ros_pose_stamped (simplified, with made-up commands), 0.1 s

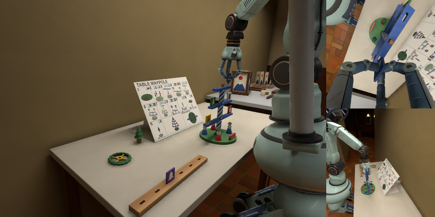R 250 -97 289, 4 0 -100, 100 1 4, 3, tips 0 -12 133, 7 5 133, -6 5 132. Base. Camera -170 825 393, 65 -71 -26, -73 -68 2
pose: {position: {x: 0.2496, y: -0.0968, z: 0.2895}, orientation: {x: 0.704, y: 0.710, z: 0.016, w: 0.016}}
gripper: {position: 0.0028}
thumb: {thumb_x: 0.0000, thumb_y: -0.0121, thumb_z: 0.1329}
index: {index_x: 0.0067, index_y: 0.0046, index_z: 0.1328}
middle: {middle_x: -0.0064, middle_y: 0.0048, middle_z: 0.1324}
base: {forward: 0.0000, left: 0.0000, turn_left: 0.000}

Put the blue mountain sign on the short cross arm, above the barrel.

pose: {position: {x: 0.2506, y: -0.0974, z: 0.2855}, orientation: {x: 0.704, y: 0.710, z: 0.017, w: 0.020}}
gripper: {position: 0.0000}
thumb: {thumb_x: 0.0000, thumb_y: -0.0068, thumb_z: 0.1298}
index: {index_x: 0.0035, index_y: -0.0002, index_z: 0.1296}
middle: {middle_x: -0.0022, middle_y: 0.0007, middle_z: 0.1286}
